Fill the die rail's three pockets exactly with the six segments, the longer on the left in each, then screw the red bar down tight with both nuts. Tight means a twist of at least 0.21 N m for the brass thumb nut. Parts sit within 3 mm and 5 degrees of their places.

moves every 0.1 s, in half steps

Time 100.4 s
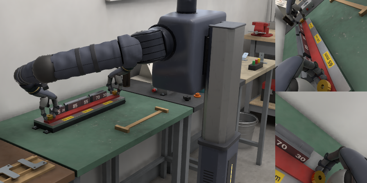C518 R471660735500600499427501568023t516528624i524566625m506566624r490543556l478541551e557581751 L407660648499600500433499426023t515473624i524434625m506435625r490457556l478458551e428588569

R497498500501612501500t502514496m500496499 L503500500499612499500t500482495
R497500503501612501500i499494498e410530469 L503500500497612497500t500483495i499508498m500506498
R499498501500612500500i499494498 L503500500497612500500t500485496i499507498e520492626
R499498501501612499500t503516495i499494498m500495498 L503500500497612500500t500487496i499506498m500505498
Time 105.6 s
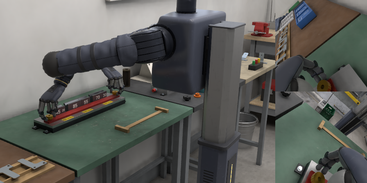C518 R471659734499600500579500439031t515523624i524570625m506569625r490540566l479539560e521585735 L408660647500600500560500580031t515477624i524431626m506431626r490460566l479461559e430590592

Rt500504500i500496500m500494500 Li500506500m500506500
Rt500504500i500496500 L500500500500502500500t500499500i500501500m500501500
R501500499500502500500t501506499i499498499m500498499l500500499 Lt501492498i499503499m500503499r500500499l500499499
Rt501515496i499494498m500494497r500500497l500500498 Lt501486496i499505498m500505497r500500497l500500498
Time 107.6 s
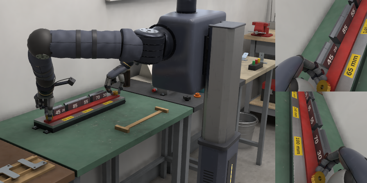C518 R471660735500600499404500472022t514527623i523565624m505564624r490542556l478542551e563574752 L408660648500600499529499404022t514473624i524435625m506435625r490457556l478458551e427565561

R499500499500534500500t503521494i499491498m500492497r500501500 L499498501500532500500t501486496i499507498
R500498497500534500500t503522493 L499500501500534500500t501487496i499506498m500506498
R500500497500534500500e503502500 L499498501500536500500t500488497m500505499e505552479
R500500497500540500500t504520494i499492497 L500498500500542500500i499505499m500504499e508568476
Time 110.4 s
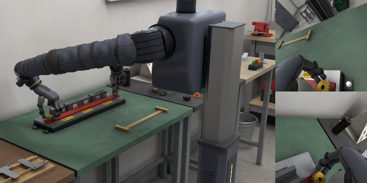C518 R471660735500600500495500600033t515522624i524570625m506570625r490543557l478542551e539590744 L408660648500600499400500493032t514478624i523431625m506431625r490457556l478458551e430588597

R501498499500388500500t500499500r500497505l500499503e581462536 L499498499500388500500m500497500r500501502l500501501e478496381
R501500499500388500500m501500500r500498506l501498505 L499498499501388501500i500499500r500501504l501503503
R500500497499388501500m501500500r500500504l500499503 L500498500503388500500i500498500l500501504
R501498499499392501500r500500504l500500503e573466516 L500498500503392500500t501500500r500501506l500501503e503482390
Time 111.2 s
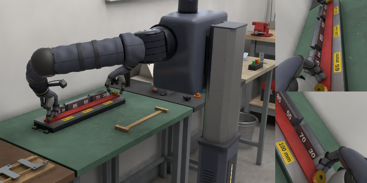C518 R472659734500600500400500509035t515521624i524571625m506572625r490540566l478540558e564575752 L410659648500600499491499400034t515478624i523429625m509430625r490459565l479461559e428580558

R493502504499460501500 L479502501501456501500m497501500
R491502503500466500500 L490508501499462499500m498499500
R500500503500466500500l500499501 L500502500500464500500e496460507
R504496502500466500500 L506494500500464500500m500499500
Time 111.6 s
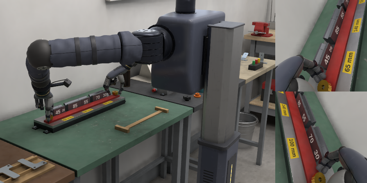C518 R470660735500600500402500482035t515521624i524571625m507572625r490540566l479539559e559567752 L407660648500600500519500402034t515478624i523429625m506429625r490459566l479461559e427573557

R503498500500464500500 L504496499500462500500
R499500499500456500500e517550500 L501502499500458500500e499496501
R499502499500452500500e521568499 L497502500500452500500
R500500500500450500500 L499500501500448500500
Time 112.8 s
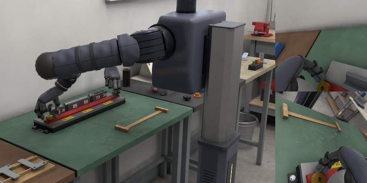C518 R471660734499600498535499406035t515521624i524571625m506572625r490540566l479539560e534588742 L407660648500600501593500537035t515478624i523429625m506428625r490459566l479461559e427587577

R501500501504390499500 L504502499499392499500
R500498503504414499500 L503500500497414500500
R500498503504446499500 L504502499496446498500
R500498503504472499500 L503500500499474499500
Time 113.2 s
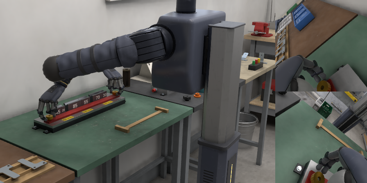C518 R471660734499600499578500438035t515521624i524571625m506572625r490540566l479539560e522586735 L407660648500600499560500580035t515478624i523429625m506428625r490459566l479461559e430593590

hold
hold
hold
hold
hold
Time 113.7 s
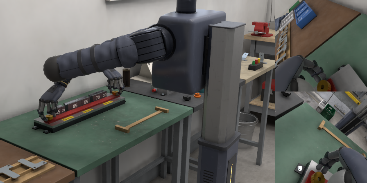C518 R471660734500600500580500439035t515521624i524571625m506572625r490540566l479539560e521586735 L407660648500600500559500581035t515478624i523429625m506428625r490459566l479461559e431593591

Rt500505500i500495500m500495500 Lt500495500i501504500m500505500
hold
R500500500500502500500t500505500i500495500m500495500 L499500499500502500500t500495500i500505500m500505500
Rt500502500i500499500m500499500 Li500501500m500501500
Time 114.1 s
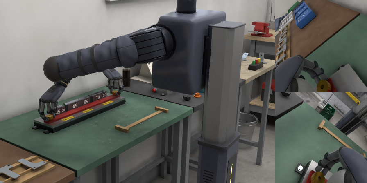C518 R471660734500600500579500439027t515525625i524566625m506567625r490540566l479539560e521586735 L407660648500600500560500580026t515475625i524433625m506433625r490459566l479461559e431593591

R501500499t501512497i499496499m500496498r500500498l500501498 Lt501488497i499504499m500504498r500500498l500499499
R501500499500502500500t502522493i499491497m499491496r500500497l501500497 Lt502478493i499509497m499509496r500500497l500500497
Rt503526491i498489496m499489495l501500497 L501498499500502500500t503473490i498512496m499511495l501500497
R501498499500508500500t503524492r500500497l501501497 L500498497500510500500t502475491r500500497l501499497
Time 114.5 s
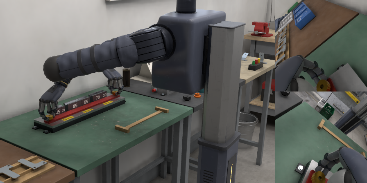C518 R471660735500600500578500438022t514528624i523565625m506565624r490540563l479539557e521586735 L408660648500600500562500579022t516471624i524434625m505434624r490459563l479461557e430593591

R503498497500546500500t503525492i498488497m500489496r500500497l501501497e521498516 L497498497500546500500t502475491i498512497m500512496r500500497l501499498e488480470
R503498497500588500500 L497498497500586500500l500500498
R503498497500608500500t503524492m500490497r500500497l500500498 L499498499501606501500i499511497m500510497r500500497l500500498e482464420
R500500497499612501500t503522493i499491497m500492497l500500498 L499498499503612500500t501478493i499509497m500509497l500500498
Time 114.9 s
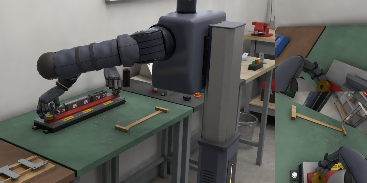C518 R471660735500600501526501403022t513527624i523564625m506564624r491540560l479540554e530586741 L407660648500600500596500528022t515472624i523435625m505435625r490459560l479460554e428588580

R500500497499612501500t504518495i499493498m500494498r500500497l500500498e601496545 L499498499501612499500t501481495i499507498m500507498r500499497l500499498e493464411
R500500497499612501500t503515496i499495498m500495498l500501498 L499498499500612500500t500484495i499505498m501505498l500499498
R499500499499612501500t503513497i499495499m500496499r499501498 L500498500500612500500t500487497i499505499m501504499r500499498
R500500500499608501500t502512497i499496499e594480524 L500498500503610500500t500489497i500504499m500503499l500499499e506466431
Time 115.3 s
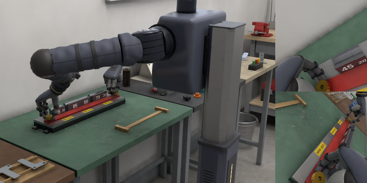C518 R471660735501600501447501415023t514527624i523565625m506565625r490541557l479541551e551585749 L408660648500600498586499448023t515472624i523434625m506434625r490458557l479459552e427581562

R500500497499594501500m500496499l500501499 L500500500503596500500r499499499l500499499
R499500499499582501500r500501499e542452513 L500500500501582499500t500488497m500504498r499499499e499454484
R499500499499572501500t503512497e514432509 L501500501501572499500t500487497i499505499m500505498
R499500499499558501500t503513497i500495499r500502499e494426505 L500498503501558499500t500486496i499506498m500506498r500499499
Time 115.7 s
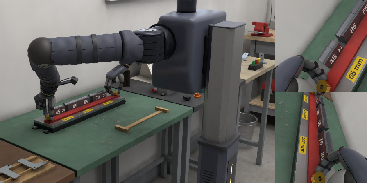C518 R471660735500600500409500459023t514527624i523565625m506565625r490542556l478542551e561575752 L408660648500600499542499409023t515472624i524434625m506434625r490458556l478458551e427572558

R499500499500542503500t503514496i499494498m500495498 L499498501501542499500t501484496i499507498m500507498
R500500500501534501500t503515496 L499498501501534499500
R500500500500534500500e483466497 L499498501501532501500
R500500497499532499500t503516496i499493498m500494498e493484498 L499498501501532501500e503532486
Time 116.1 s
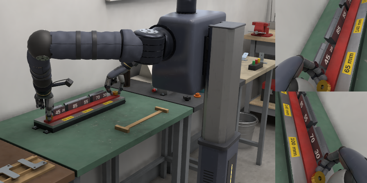C518 R471660735500600500401500485023t514527624i523565625m506565625r490543556l478542551e558565752 L408660648500600499517500402022t516473624i524435625m506435625r490457556l478458551e427566561

R500500497499532499500t503518495i499492498m500493497 L500498503500534500500t500485496i499505499m500505499
R500500497500538500500t504519495i499491498m500492497 L500498503500538500500t499486496i499504499m500504498e506560483
R500500497500554500500 L501498501500554500500t499487496e507574493
R500500500500568500500t505518495i499492498 L500498500501568499500t499488497i499503499m500503499e508578509
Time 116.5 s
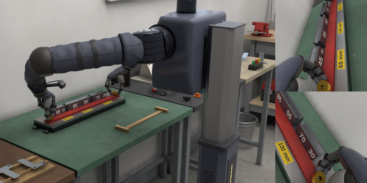C518 R471660735500600500402500518023t514528624i524565625m506566625r490543556l478542551e561571752 L408660648500600499483499401023t516473624i524435625m506435624r490457556l478458551e428579557

R499500501500578500500t504516496i499492498 L500500500501578499500
R499500501500594500500t504514496i499493498m499493498 L500500500501592499500t499485496i499505499m500504499
R499500501500606500500t503513496e441538487 L501500501499606499500m500505498
R499500501500612500500t503513497i499494498m500494498 L501500501499612499500t499485496i499507498m500507498
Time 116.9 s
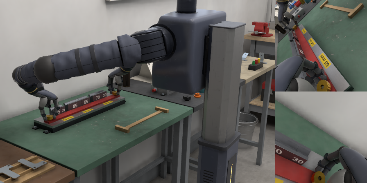C518 R471660735499600499437500578023t515527624i524565625m506565625r490543556l478542551e556580751 L407660648499600500423500436023t516473624i524434625m506435625r490457556l478458551e428588570

R499500501501612499500t503512497m500495498e413530475 L501500501499612499500m500506498
R500500500501612499500t503514496 L503500500499612499500e513496631
R500500500500612497500t503515496 L503500500497612500500
R500500500499612499500t503516496m500494498 L503498500497612500500t499486497i499506499
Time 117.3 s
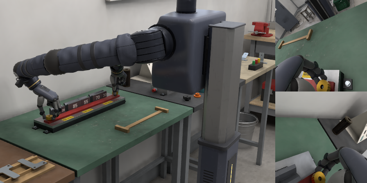C518 R471660735499600500515500599023t514527624i524565625m506565625r490543556l478542551e538587744 L407660648500600501401500513023t516473624i524435625m506435625r490457556l478458551e430588596

R503500500499602499500t504517495i498493498e442530464 L503498500497602500500
R503498500500574497500t504518495m500493498 L503498500497574500500
R501498499500544497500 L504500499497544500500t498488497i499505499m501504499
R501500499499520499500 L504500499497520500500t498491498i499504499
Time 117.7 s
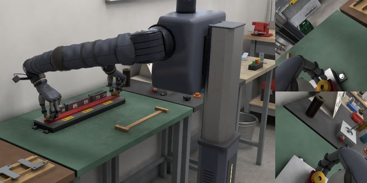C518 R471660735499600500558500581023t515527624i523565625m506565625r490543556l478542551e529592739 L407660648500600501418500557023t515473625i524435625m506435625r490457556l478458551e434588607

Lt498493498i499503499m501503499
Rt503516496 Lt498494498m500502499r500500501l500500501
Lt498495498i500502499r500501502l501501502
Rt502510498i499495499m500496499 Lt498496499i500501500m500501500r500501501l500501501
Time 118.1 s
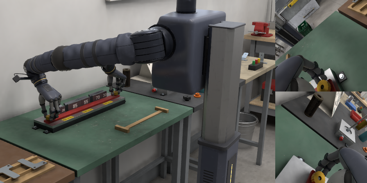C518 R471660735499600500559500581023t515527624i523565625m506565625r490543556l478542551e529592738 L407660648500600500418500558024t515474624i524434625m506434625r490458557l478459552e434588607

Rt500502500i500499500m500499500 Lt500499500r500500499l500500499
R501500501500486500500t500499500i500501500m500501500 L503498500499486501500t500501500i500499500m500499500e496496498
R501500501500446500500t500498500i500502500m500503500 L503500500499444501500t500502500i500497500m500497500
R501500501500412500500t500497500i500504500m500504500e543470531 L501500499500406500500t500503500i500496500m500496500
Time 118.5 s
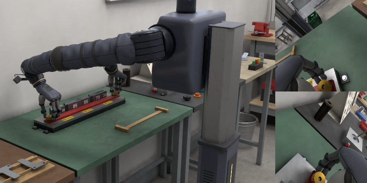C518 R471660735500600500536500593028t515524625i523567625m506567625r490543556l478542551e532591740 L408660648500600500406500533028t515476625i524432625m507433625r490458556l478458551e433588605

R500498500500398500500m500504500 L500500497500392500500t500504500i500495500m500495500r500500501l500500501
R501498499500394500500t499498500 L499498499500388500500t500503500i500497500r500501504l501501504e473500390
R501498499501394501500m500502500r500500501l500500501 L500498497501388499500t500501500l501503504
R500498500501394501500t500499500i500501500r500500503l500498504e580468529 L500498497501388499500r500502506l500501504e487496372
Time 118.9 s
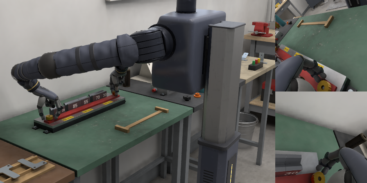C518 R471660735500600500460500592033t515522625i523570625m506570625r490543557l478542551e545584748 L408660648500600499411499454035t515479625i524429625m507428625r490459560l478460554e428588584

R500500500499394501500r500499504l501497504 L499498499500388500500l500500502
R500500500499396501500r500498507l500499504e574468518 L499500499501390501500r500501505l500500502e502484388
R501500499499404501500i500501500l500500502 L500500500503398500500r500500502
R501498499499412501500m501501500r500500503l500500502 L500498500501408501500t500499500r500500502l500500502e503456436
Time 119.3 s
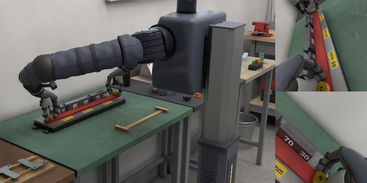C518 R471660734501600500408501540034t515522625i523571625m506571625r490541564l478540556e560577752 L409660648501600498469499405035t515479625i524429625m508428625r490460565l478461557e428585561

R499498501499430501500r500500502 L493498501501424501500e497438470
R496500504499450501500r500500502l500500502 L484498501503444503500m497501500r500500501l501500502
R493504504499462501500 L477500502501456501500m496499500e496452501
R494502503500468500500r500499501l500500502 L493506501500464497500e494450514
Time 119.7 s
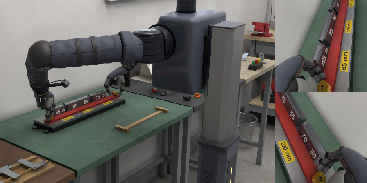C518 R470660734500600500400500504035t515522625i523572625m507572625r490541565l478540558e562571752 L407660648500600499508499400034t515478625i524429625m506429625r490460566l479461559e428574558

R500498500500468500500 L500500500500464500500l500500501
R504498499500466500500l501500501 L506498497499464501500
R501498501500468500500l501500501e480476497 L504496499500466500500
R497500503500470500500 L500500500500466500500
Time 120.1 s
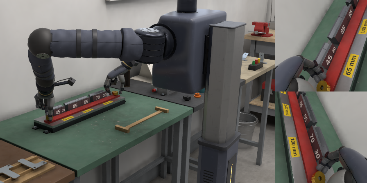C518 R471660735500600500402500480035t515522625i523572625m507572625r490540566l479539559e557564752 L408660648500600499533499405034t515478625i524429625m506428625r490460566l479461560e427565561

R497500500500468500500 L497502500500466500500
R500500497500468500500 L497500500500466500500
R503500497500468500500e521550502 L500498500500466500500e503518494
R503498500500468500500 L500498500500466500500
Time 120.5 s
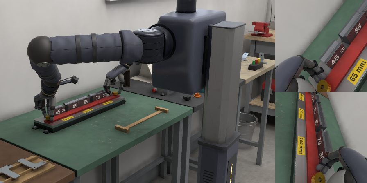C518 R471660734500600500409500458035t515522625i523572625m507572625r490540566l479539559e560572752 L408660648500600499555499417034t515478625i524429625m506428625r490460566l479461560e427571558

R501500501500466500500e509546497 L500500500500466500500
R499500499500448500500e496558493 L499502499500446500500
R500502497500424500500m500501500 L500502500500420500500
R500502494500406500500 L499500501499402501500
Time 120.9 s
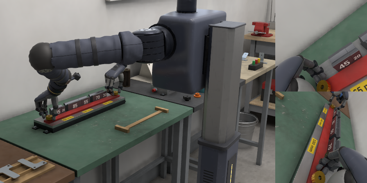C518 R471660735500600500437500422034t515522625i523572625m506570625r490540566l479539559e559583751 L408660648501600500587499451034t515478625i524429625m506428625r490460566l479461560e427576561

R499502496500396500500m500504501 L499500501499394501500
R499500499500394500500m500501500 L499502499499390501500e498532585
R500500500501394499500 L501502499500388500500
R500500500501394499500e395498459 L503500500499388499500e509530591
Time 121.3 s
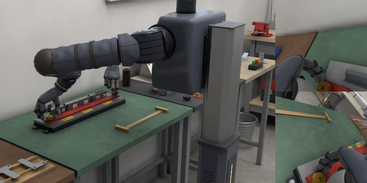C518 R471660734499600499510499401035t515522625i523572625m506572625r490540566l479539559e540588745 L407660648500600501595500531034t515478625i524429625m506428625r490460566l479461560e427584577

R500500500501392499500 L504500499497390500500
R499498501503410500500e422486461 L503500500497408500500
R499498501503440497500 L503502500499438499500
R499496501504468499500 L503500500499466499500
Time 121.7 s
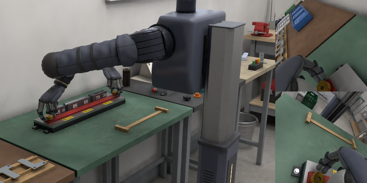C518 R471660734499600499562499422035t515522625i523572625m506572625r490540566l479539559e524586737 L407660648500600500562500579034t515478625i524429625m506428625r490460566l479461560e429590590

R501500499503486500500
R503500500501496499500
R501500501 L501500501500500500500
L500500500
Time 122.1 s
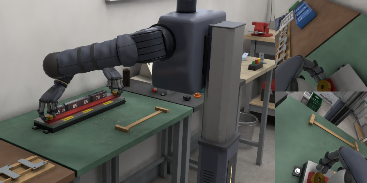C518 R471660734500600500565500424035t515522625i523572625m506572625r490540566l479539559e523586737 L408660648500600500559500581034t515478625i524429625m506428625r490460566l479461560e430590592

hold
Rt500506500i500495500m500496500 Lt500494500i500505500m500504500
R499498499
R499498499500502500500i500495500m500496500 L499500499i500505500m500504500
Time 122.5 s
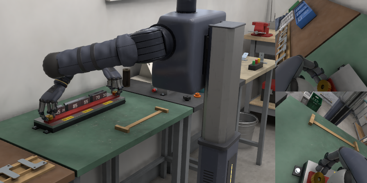C518 R471660734500600500565500424028t515525625i523567625m506569625r490540566l479539559e523586736 L408660648500600500559500580027t516474625i524433625m506432625r490460566l479461560e430590592

Rt500500499i500497500m500496500 L499500499500502500500t500498499i500501500m501500500
R500500497500502500500t500509498i500498499m500498499 Lt500491498i499503499m500502499r500500499l500500499
Rt501518495i499494498m500494498r500500497l500500497 L499500499500502500500t501484495i499506498m500505498r500500497l500500497
Rt502527491i499490496m499491496 Lt501485496l501500497
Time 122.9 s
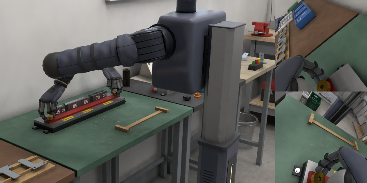C518 R471660734500600500563500423023t515527624i523565625m506565624r490540564l479539558e523586737 L407660648500600500561500579023t515473624i524434625m506434624r490460564l478460558e430590592

R501498499500502500500t503529489i499488496m499490496r500500497 Lt501483495i499507498m500505498r500500497
R500498497500526500500t503528490i499488496r500500497l501501498 L499498496500524500500t502481495i499508498m500506498r500500497l501499498
R502498496500568500500r500500497l501501498 L497498497500564500500t502479493i499509497m500508497l500500498e487478460
R502498496500600500500t503525492i498488497l501501498e578500545 L497498497501590501500t502476492i499510497m500509497r500500497l500500498
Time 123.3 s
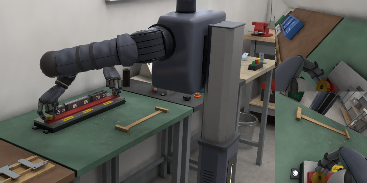C518 R471660735500600501535501406022t515528624i524564624m506565624r490540561l479540555e528586739 L407660648501600499582500558022t515472624i524435625m506434624r490460561l479460555e429588588

R502498496499610501500t503523492i498490497m500492497r500500497l500500498 L497498497501600501500m500508497r500500497l500500498
R500500497499612501500t503521494i498492498m500494498l500500498e605494544 L497498497500602500500t502477492l500499498e489466422
R500500497499612501500t503518495i498494498m500495498r500501497l500500498 L497498497500602500500t502478493i498508498m500507498r500499498l500499498
R500498497499608501500t503515496i499494499m500496499l500501498 L497498500501600499500t502480494m500506498l500499498
